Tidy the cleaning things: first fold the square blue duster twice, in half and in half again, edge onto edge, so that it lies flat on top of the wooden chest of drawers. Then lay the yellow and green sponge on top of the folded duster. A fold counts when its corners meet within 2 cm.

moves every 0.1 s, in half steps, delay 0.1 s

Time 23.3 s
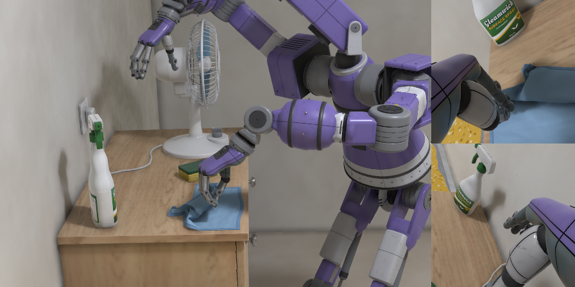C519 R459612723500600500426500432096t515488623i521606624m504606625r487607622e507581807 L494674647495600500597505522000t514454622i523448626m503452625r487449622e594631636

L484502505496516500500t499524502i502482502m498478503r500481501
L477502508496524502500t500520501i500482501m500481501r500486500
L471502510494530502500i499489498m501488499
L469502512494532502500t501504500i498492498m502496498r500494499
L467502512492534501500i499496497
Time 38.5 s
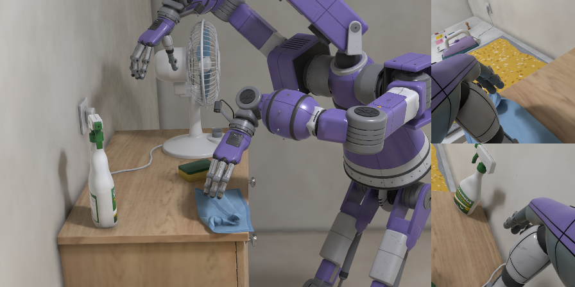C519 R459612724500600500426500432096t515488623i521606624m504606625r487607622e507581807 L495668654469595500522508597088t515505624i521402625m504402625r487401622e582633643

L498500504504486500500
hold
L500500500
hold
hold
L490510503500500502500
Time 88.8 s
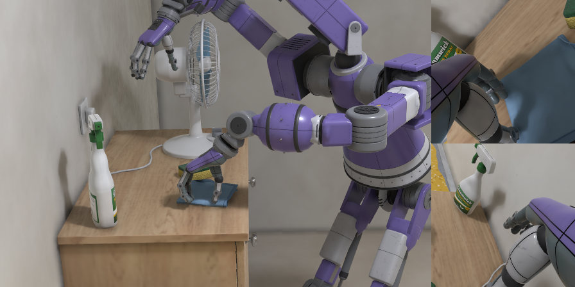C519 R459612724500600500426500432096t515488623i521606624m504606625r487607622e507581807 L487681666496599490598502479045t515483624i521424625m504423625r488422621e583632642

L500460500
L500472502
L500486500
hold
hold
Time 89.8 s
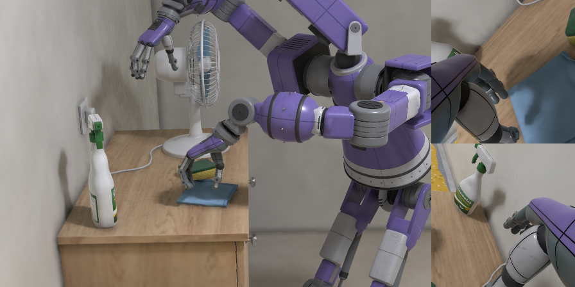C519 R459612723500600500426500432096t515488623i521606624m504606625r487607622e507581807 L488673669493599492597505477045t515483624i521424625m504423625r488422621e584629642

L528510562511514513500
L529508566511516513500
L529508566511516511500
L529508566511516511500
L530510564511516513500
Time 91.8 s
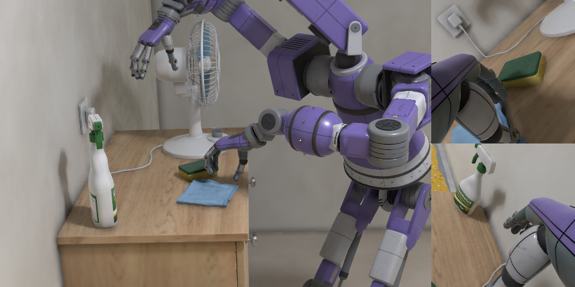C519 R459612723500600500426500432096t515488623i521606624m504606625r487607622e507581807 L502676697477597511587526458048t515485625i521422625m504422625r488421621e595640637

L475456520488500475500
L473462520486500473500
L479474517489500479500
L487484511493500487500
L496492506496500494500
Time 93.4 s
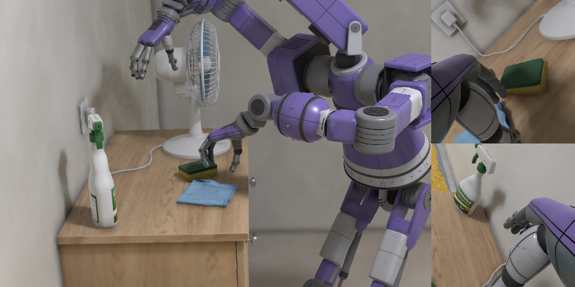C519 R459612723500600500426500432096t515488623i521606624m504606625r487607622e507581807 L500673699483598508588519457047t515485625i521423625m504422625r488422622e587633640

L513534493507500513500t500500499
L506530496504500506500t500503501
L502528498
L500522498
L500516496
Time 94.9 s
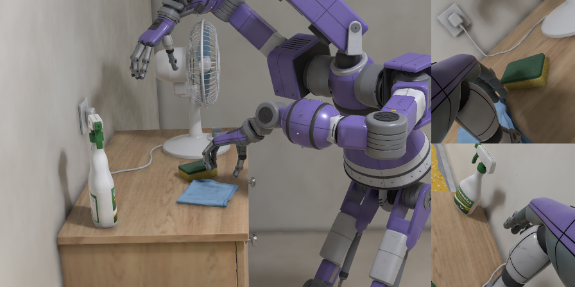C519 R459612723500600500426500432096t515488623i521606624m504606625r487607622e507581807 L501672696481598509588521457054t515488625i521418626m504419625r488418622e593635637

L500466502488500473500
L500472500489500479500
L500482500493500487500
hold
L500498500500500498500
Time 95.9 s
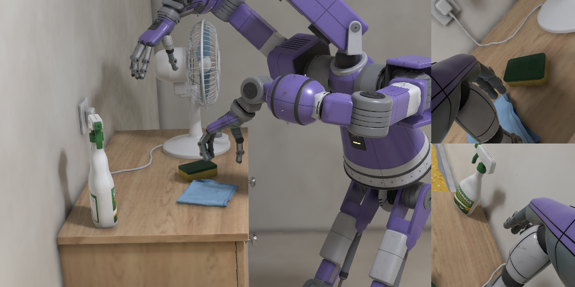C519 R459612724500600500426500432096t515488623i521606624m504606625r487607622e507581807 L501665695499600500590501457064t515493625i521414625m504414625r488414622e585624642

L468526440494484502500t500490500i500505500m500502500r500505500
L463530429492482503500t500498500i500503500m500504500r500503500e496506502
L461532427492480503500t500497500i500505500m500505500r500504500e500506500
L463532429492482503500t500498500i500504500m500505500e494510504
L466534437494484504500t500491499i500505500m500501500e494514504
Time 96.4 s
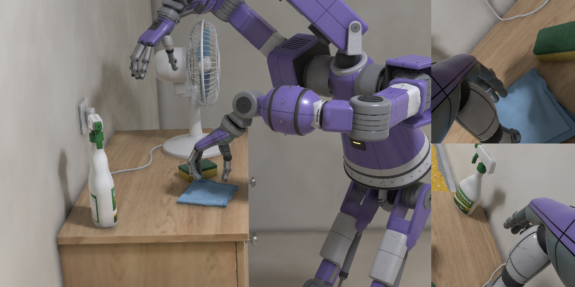C519 R459612724500600500426500432096t515488623i521606624m504606625r487607622e507581807 L492673678497600494596501472050t515486625i521421626m504421625r488422622e584626642

L475532456494488504500t500499500i500501500m500502500
L486534475496492502500t500496499i500503499m500503499
L495528488t500503500i500499500m500501500
L498522494
L498514494
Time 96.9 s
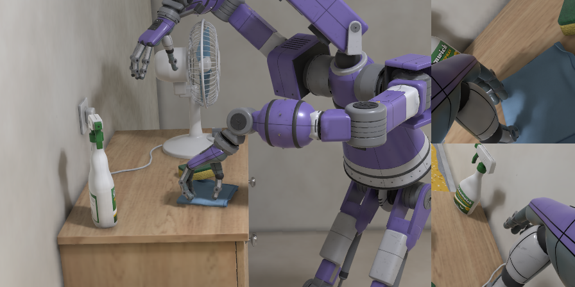C519 R459612724500600500426500432096t515488623i521606624m504606625r487607622e507581807 L487681669496599490598502479042t515482624i521425625m504424625r488423622e583630643

L499506492t500501500
L499492490
L498478494
L502462502500502500500
L509456517502504500500t500503500i500497500m500497500r500497500
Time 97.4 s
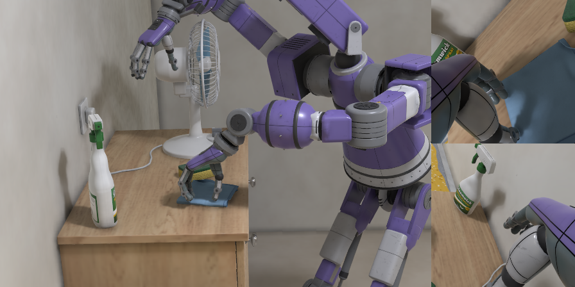C519 R459612723500600500426500432096t515488623i521606624m504606625r487607622e507581807 L487679667496599490598502479045t515483624i521424626m504423625r488423622e583630642

L519456537504508498500t500508500i500492500m500492500r500492500
L528464556506514496500t500510500i500490500m500490500r500490500
L535470571506518496500e504482498
L539474579508520497500e504484498
L539476577508520497500e504488498
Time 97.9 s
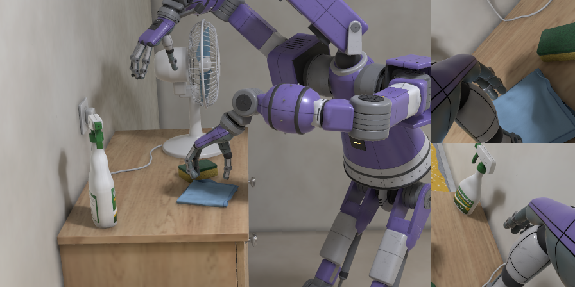C519 R459612723500600500426500432096t515488623i521606624m504606625r487607622e507581807 L494669680497600495595501468064t515493624i521414626m504413625r488413622e585625642

L535480571508518497500e498492502
L528484554506514496500
L518490535504510498500
L509496517
L502498506
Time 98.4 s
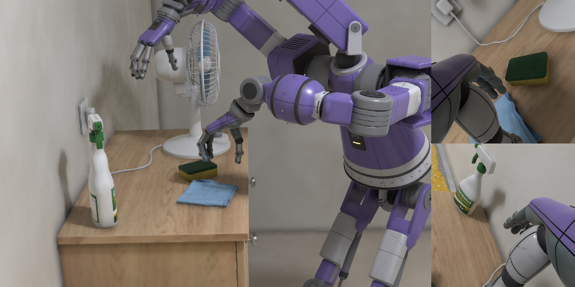C519 R459612724500600500426500432096t515488623i521606624m504606625r487607622e507581807 L501665695498600500590502456065t515494624i521413626m504413625r488413622e585623642

hold
hold
L497504492500498500500t500496500i500502500m500503500r500503500
L489510479498494500500t500494500i500508500m500508500r500508500
L481518463496488502500t500494500i500510500m500505500r500505500
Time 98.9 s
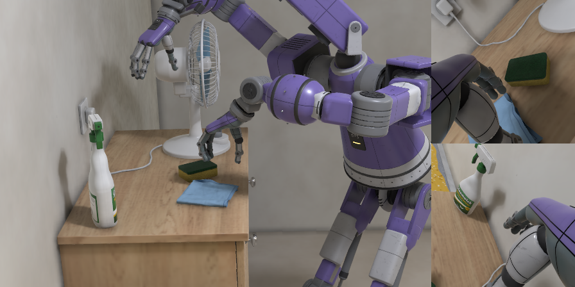C519 R459612724500600500426500432096t515488623i521606624m504606625r487607622e507581807 L501665694498600500590501457063t515492624i521414626m504414625r488414622e585623642

L472526448494484504500t500495500i500504500m500505500r500505500
L466530439494482504500t500496500i500503500m500504500r500504500
L464530435492482503500t500496500e496508502
L466532437492482503500i500503500m500501500e494506504
L470532444492484503500t500490499i500507499m500503499
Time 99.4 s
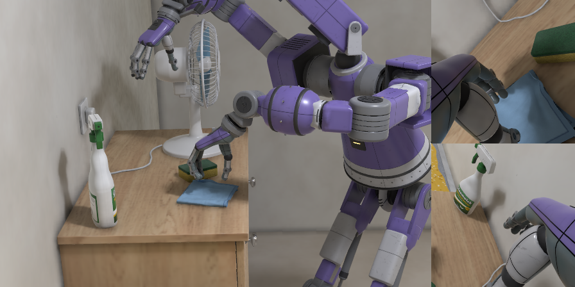C519 R459612723500600500426500432096t515488623i521606624m504606625r487607622e507581807 L492673679496600494596502471047t515485624i521422626m504422625r488422622e584626642

L477532458494488502500t500499500i500502500m500501500
L484534475496492502500i500498500
L493530487
L498524494i500498500
L498514494
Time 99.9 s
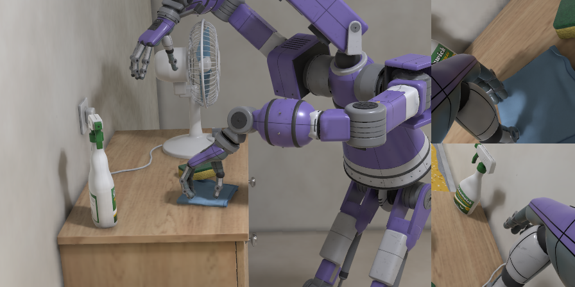C519 R459612723500600500426500432096t515488623i521606624m504606625r487607622e507581807 L488681671496599490598502479044t515483624i521423625m504423625r488422622e583630643

L497508490
L497502486
L497500484
L497492486
L499484490
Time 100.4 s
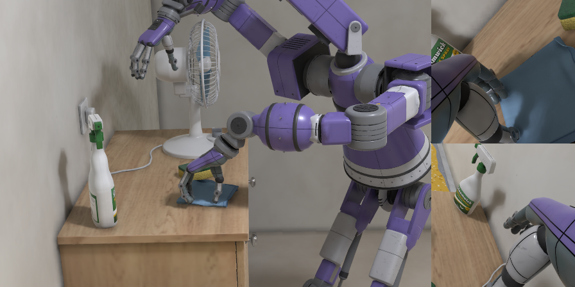C519 R459612723500600500426500432096t515488623i521606624m504606625r487607622e507581807 L487682668496599490598502479045t515483624i521423625m504423625r488422622e583631642

L498470494
L500460498
L500464500
L500476500e502480500
hold
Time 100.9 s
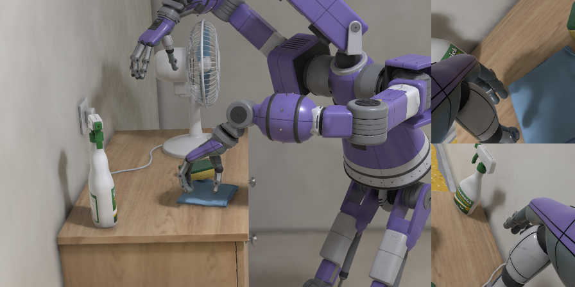C519 R459612724500600500426500432096t515488623i521606624m504606625r487607622e507581807 L487674666496599490598502479045t515483624i521423625m504423625r488422622e583628642

L500496500
hold
hold
L503500508502502502500
L509502521504504504500
L518504535506508506500
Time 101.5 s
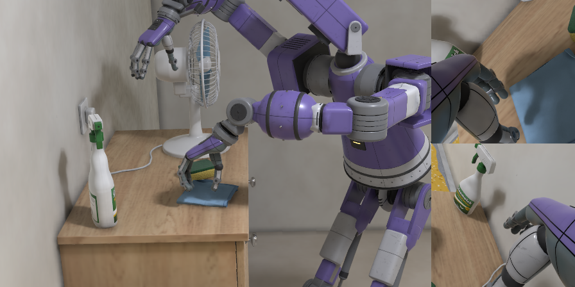C519 R459612723500600500426500432096t515488623i521606624m504606625r487607622e507581807 L487673667495599490598503478045t515483624i521423625m504423625r488422622e584626642

L525506548509510509500
L528506556511514511500
L532506562511516513500
L532506562511514513500
L532508562511514513500e521518489
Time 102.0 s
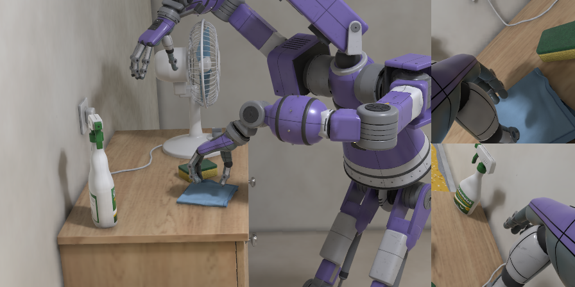C519 R459612723500600500426500432096t515488623i521606624m504606625r487607622e507581807 L493675680486599499594513469045t515483624i521423625m504423625r488422622e589631639

L530510560511514511500
L528510556509514511500
L523512548509512509500
L516518533506510506500
L509524517
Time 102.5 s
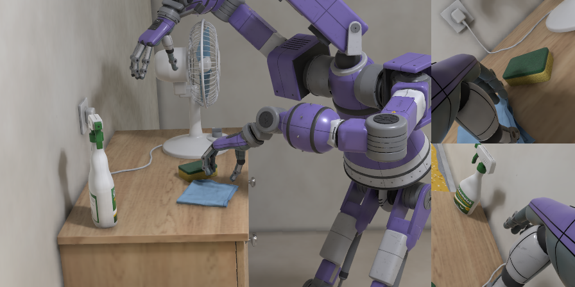C519 R459612724500600500426500432096t515488623i521606624m504606625r487607622e507581807 L500677696476597510588526459045t515483624i521423625m504423625r488422622e594637637

L504526506502502500500
L502522500
L502512498
L506506496
L508504495
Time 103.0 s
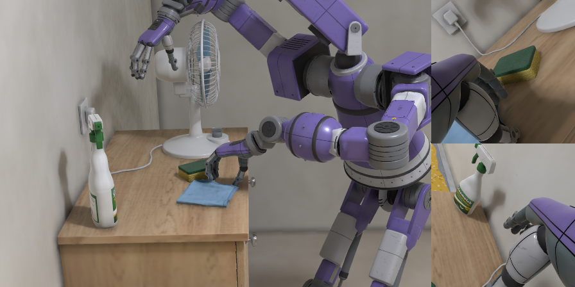C519 R459612723500600500426500432096t515488623i521606624m504606625r487607622e507581807 L502682698475596512586528458044t515483624i521423625m504423625r488422622e595641637

L510504495
L510502495t500503501
L508494497t500504501
L504484496t500505501
L500468498498500498500
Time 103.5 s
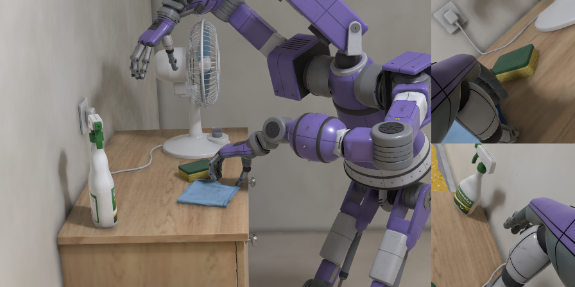C519 R459612723500600500426500432096t515488623i521606624m504606625r487607622e507581807 L504682697475596512586528458044t515482625i521423625m504423625r488422622e597641636

L498456500498500496500t500502500i500498500m500498500r500498500e492460499
L494450500495500490500t500507499i500492500m500492500r500493500
L490454495491500481500t500509499i500490500m500490500r500490500
L486458495488500475500m500492500
L486462495488500475500t500504500
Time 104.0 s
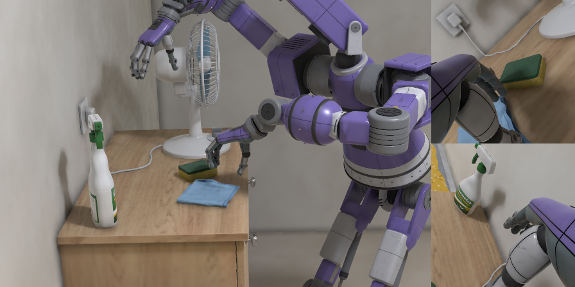C519 R459612723500600500426500432096t515488623i521606624m504606625r487607622e507581807 L503671696483598508588519457058t515490624i521416626m504417625r488416622e593631637

L488472497489500479500
L494482498493500485500
hold
L498496500
hold
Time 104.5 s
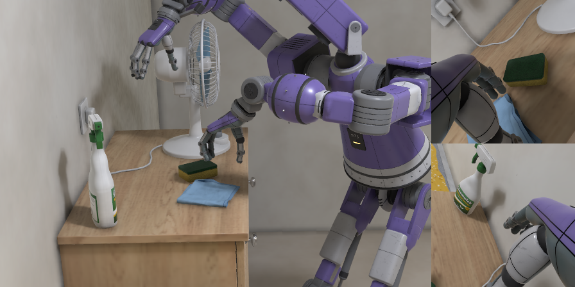C519 R459612724500600500426500432096t515488623i521606624m504606625r487607622e507581807 L502665695499600501590502456066t515494624i521413625m504413625r488412622e585622641

hold
L495506490498496500500t500496500i500503500m500503500r500503500
L488512477496494502500t500494500i500508500m500508500r500508500
L477520460496488502500t500494500i500506500m500505500r500510500
L468526444494484502500t500495500i500505500m500505500r500505500
L462532435492482503500t500496500i500504500m500504500r500503500e496506502
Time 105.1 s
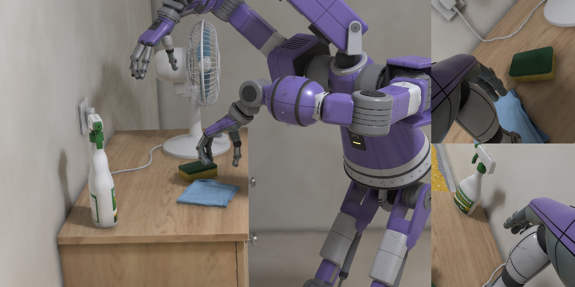C519 R459612724500600500426500432096t515488623i521606624m504606625r487607622e507581807 L499667690498600499592501460055t515489624i521419625m504419625r488419622e585623641

L459534431492480503500t500496500e494506504
L462534435492480503500t500499500i500501500m500501500
L468534444494484504500t500490499i500506499m500503499
L477536460496488504500t500499500i500501500m500501500
L486534477496494502500t500492499i500504499m500503499
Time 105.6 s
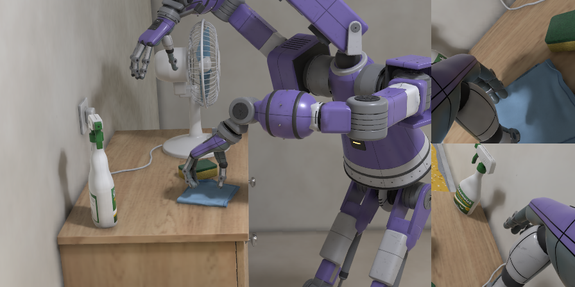C519 R459612724500600500426500432096t515488623i521606624m504606625r487607622e507581807 L489676673496600492597501476046t515484624i521424625m504423625r488422622e583626643

L495528492498498502500t500503500i500497500m500499500
L498520496
L500512494
L499506492
L499502492
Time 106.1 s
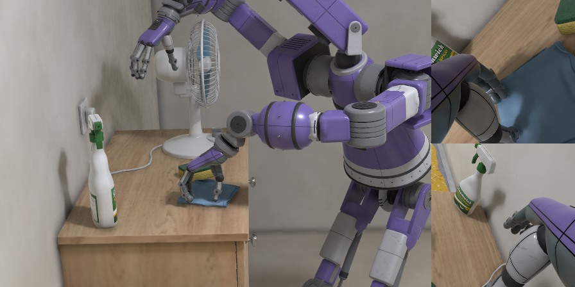C519 R459612723500600500426500432096t515488623i521606624m504606625r487607622e507581807 L487682670496599490598502479044t515483624i521423625m504423625r488422622e583630643

L498500494
hold
hold
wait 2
L498500498
L496500494
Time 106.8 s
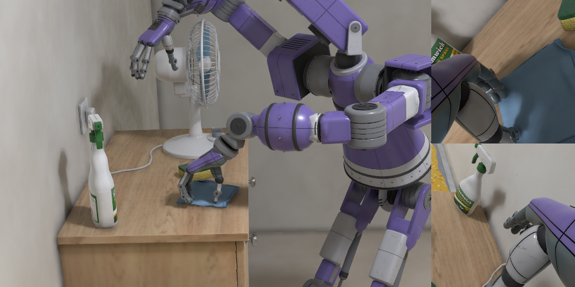C519 R459612724500600500426500432096t515488623i521606624m504606625r487607622e507581807 L487683668495599490598502479045t515483624i521423625m504423625r488422622e583631643

L497500492
L496500494
L498500496
hold
hold
L500490500
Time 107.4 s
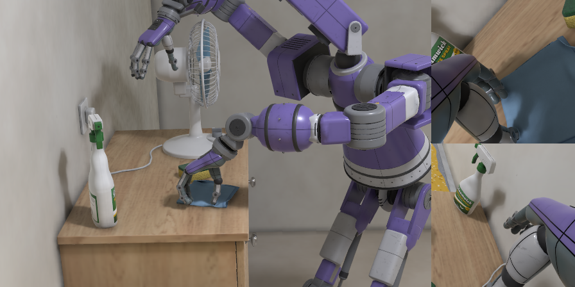C519 R459612724500600500426500432096t515488623i521606624m504606625r487607622e507581807 L486683667495599490598502479045t515483624i521423625m504423625r488422622e583631643

L500480500
L504464506
L509458515500504498500t500504500i500497500m500497500r500497500e504474498
L520458531504510498500t500506500i500495500m500495500r500495500e506472496
L531466550506514498500
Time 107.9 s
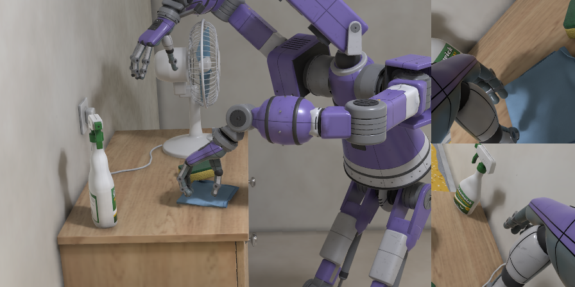C519 R459612723500600500426500432096t515488623i521606624m504606625r487607622e507581807 L487676668496599490597502478046t515484624i521422625m504422625r488421622e583627643

L539472567506516496500
L545478577508520495500
L543480577508520497500
L539484569508518497500e504492498
L530488552506514496500e504492498
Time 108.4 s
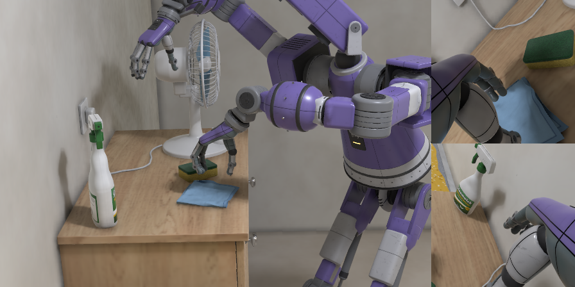C519 R459612724500600500426500432096t515488623i521606624m504606625r487607622e507581807 L497669686497600497593502463055t515489624i521418625m504418625r488417622e586624641

L520492533504510498500e504494498
L509496517
hold
hold
hold
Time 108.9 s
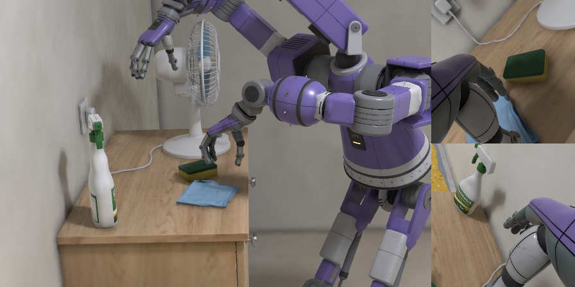C519 R459612723500600500426500432096t515488623i521606624m504606625r487607622e507581807 L502667694498600500590502456056t515489624i521418625m504418625r488417622e586623641

L494502502502498500500t500499500r500501500
L488504503502494502500
L475508506502490506500
L465510508501486510500i500501500
L457512509503482512500
L453512511503482512500
